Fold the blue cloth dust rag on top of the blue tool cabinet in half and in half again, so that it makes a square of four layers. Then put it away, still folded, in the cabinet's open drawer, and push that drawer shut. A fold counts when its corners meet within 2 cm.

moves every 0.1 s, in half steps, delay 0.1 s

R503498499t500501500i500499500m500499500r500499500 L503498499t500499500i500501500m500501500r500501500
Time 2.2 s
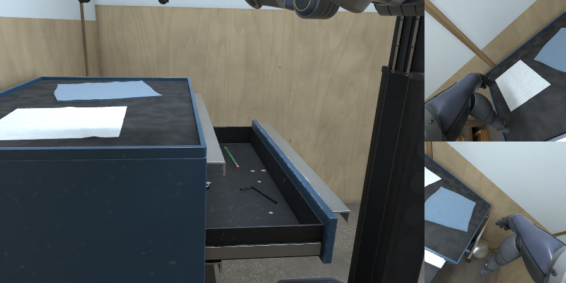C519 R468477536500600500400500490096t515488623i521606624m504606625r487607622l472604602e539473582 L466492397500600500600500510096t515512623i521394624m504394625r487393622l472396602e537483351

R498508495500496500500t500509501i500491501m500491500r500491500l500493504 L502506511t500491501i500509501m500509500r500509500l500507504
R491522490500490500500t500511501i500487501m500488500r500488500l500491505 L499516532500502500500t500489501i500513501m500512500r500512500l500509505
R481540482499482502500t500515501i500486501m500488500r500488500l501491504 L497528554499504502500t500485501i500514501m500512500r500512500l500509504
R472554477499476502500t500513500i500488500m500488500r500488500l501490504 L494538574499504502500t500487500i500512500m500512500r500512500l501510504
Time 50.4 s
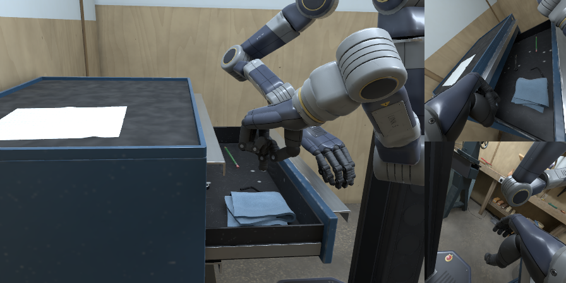C519 R574586441529594481535471411055t515512624i521582625m504582625r487582621l473584609e522531544 L522559389484597515570522432000t521456580i518453624m506456574r490460566l477461560e588558406

L494580528e492494574
L488568521e500496547
L487554519
L489538513
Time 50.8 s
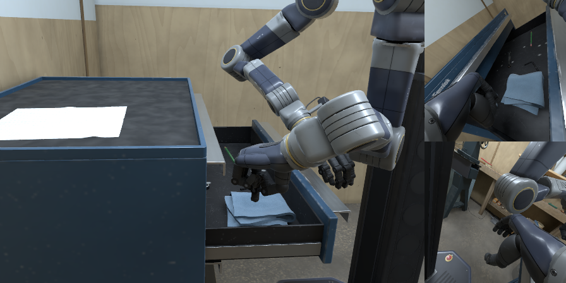C519 R574586441529594481535471411055t515512624i521582625m504582625r487582621l473584609e522531544 L520576395483597518568525431000t521456580i518453624m506456574r490460566l477461560e585558423

L493524508
hold
hold
L502498501
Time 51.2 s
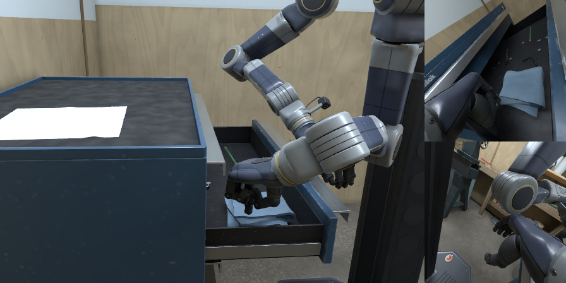C519 R574586441529594481535471411055t515512624i521582625m504582625r487582621l473584609e522531544 L518583397483597517568524431000t521456580i518453624m506456574r490460566l477461560e585557426

hold
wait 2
L501498498
hold
L501500498
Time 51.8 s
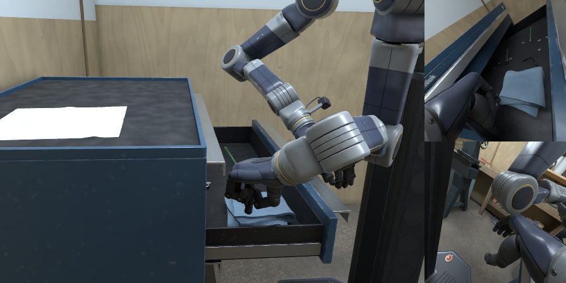C519 R574586441529594481535471411055t515512624i521582625m504582625r487582621l473584609e522531544 L518582397483597517568524431000t521456580i518453624m506456574r490460566l477461560e585557426

hold
hold
L497508503500502500500
L492518505501502503500
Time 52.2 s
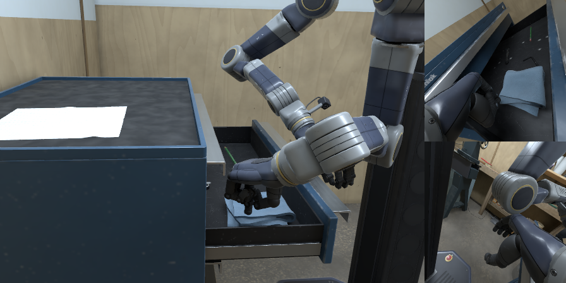C519 R574586441529594481535471411055t515512624i521582625m504582625r487582621l473584609e522531544 L518583397483597517568524431000t521456580i518453624m506456574r490460566l477461560e585557425

L492524505
L495522502
L499518502
L500512500
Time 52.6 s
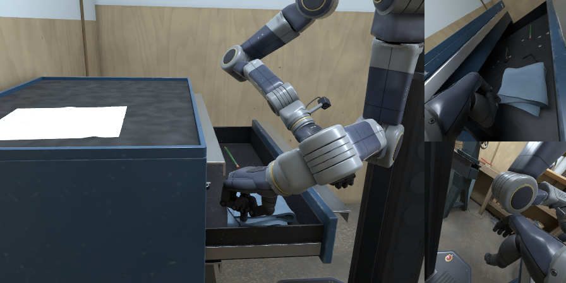C519 R574586441529594481535471411055t515512624i521582625m504582625r487582621l473584609e522531544 L516587397482597518567525430000t521456580i518453624m506456574r490460566l477461560e586557425

L497506501
L495500502
L493498506
L491500507
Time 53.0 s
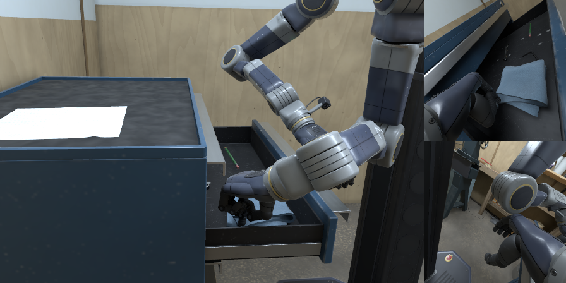C519 R574586441529594481535471411055t515512624i521582625m504582625r487582621l473584609e522531544 L515589398482597518567525430000t521456580i518453624m506456574r490460566l477461560e586557425

L489500507
L490498505
L494498504
L497498503
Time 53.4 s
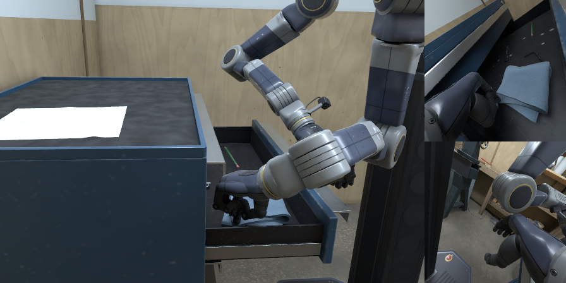C519 R574586441529594481535471411055t515512624i521582625m504582625r487582621l473584609e522531544 L513589399482597518567525430000t521456580i518453624m506456574r490460566l477461560e586558424

L499492502
L500484500
L508474490
L516470480
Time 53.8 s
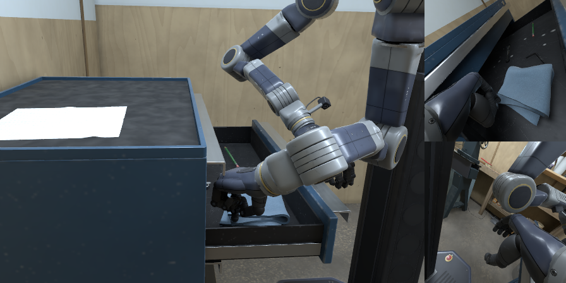C519 R574586441529594481535471411055t515512624i521582625m504582625r487582621l473584609e522531544 L512587399482597518567525430000t521456580i518453624m506456574r490460566l477461560e586558423

L520474469
L521480467
L514488480
L507494494
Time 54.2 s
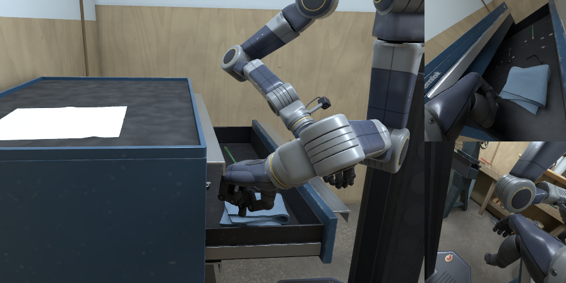C519 R574586441529594481535471411055t515512624i521582625m504582625r487582621l473584609e522531544 L516582393482597518567525430000t521456580i518453624m506456574r490460566l477461560e586558419

hold
hold
hold
hold
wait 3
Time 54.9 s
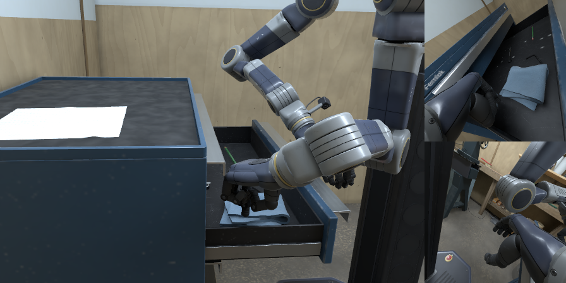C519 R574586441529594481535471411055t515512624i521582625m504582625r487582621l473584609e522531544 L516581392482597518567525430000t521456580i518453624m506456574r490460566l477461560e586558419

L503500503499492497500
L508500507498484495500e508494531
L511498510496474494500e510490548
L512498513496468492500e514486561
